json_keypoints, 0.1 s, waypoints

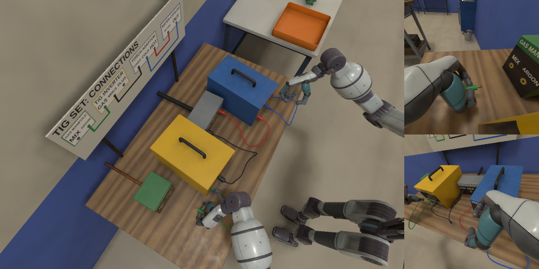R 531 -327 269, -24 61 -76, 97 10 -23, 19, tips 24 31 133, 25 86 135, 9 55 94. L 691 318 46, 55 -7 -83, 8 -99 13, 0, tips 24 -43 133, 27 -70 135, 9 -56 79. Base. Camera 648 390 1211, 19 -35 -92, -88 -48 0
{"right": {"points": [559.9, -399.9, 360.0, 512.0, -328.7, 273.8, 550.1, -324.7, 264.9], "thumb": [23.6, 30.6, 133.2], "index": [25.2, 85.8, 135.2], "middle": [8.7, 54.8, 93.6]}, "left": {"points": [625.3, 326.3, 146.1, 691.6, 308.3, 47.3, 690.0, 328.1, 44.6], "thumb": [23.8, -42.9, 133.0], "index": [27.1, -70.3, 135.3], "middle": [8.9, -56.1, 79.4]}, "base": [0.0, 0.0, 0.000]}

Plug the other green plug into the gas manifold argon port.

{"right": {"points": [560.5, -399.7, 360.0, 512.5, -328.5, 273.9, 550.5, -324.6, 264.9]}, "left": {"points": [673.0, 351.3, 147.6, 733.4, 310.6, 51.7, 732.7, 330.2, 45.1], "thumb": [26.8, -62.9, 121.9], "index": [31.1, -51.4, 123.3], "middle": [9.0, -56.2, 79.4]}, "base": [0.0, -0.2, 0.000]}
